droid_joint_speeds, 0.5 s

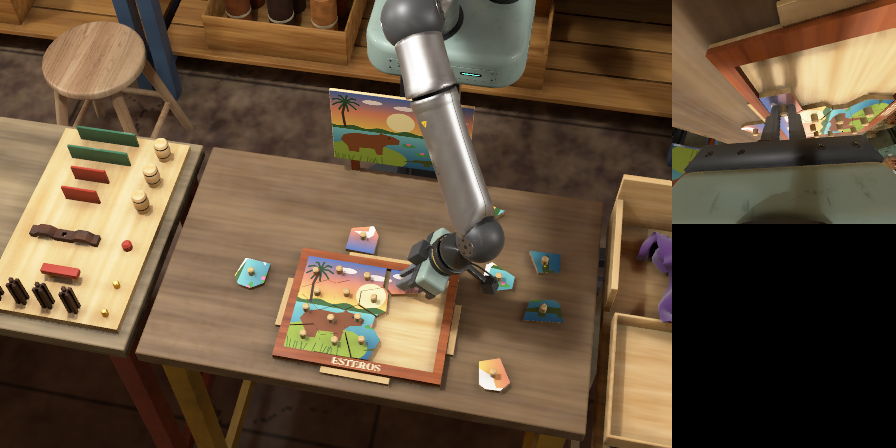R joints -3 61 24 78 -54 73 -32, 611 71 32, -7 -54 -84, 99 -14 1, 11. Torso joints 587. Base. Camera 1502 222 1480, -55 -17 -81, -22 97 -5

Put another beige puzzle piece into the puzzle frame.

[0.02, -0.02, -0.01, 0.04, -0.01, -0.03, 0.00, 0.92, 0.000, 0.000, 0.000, 0.000]
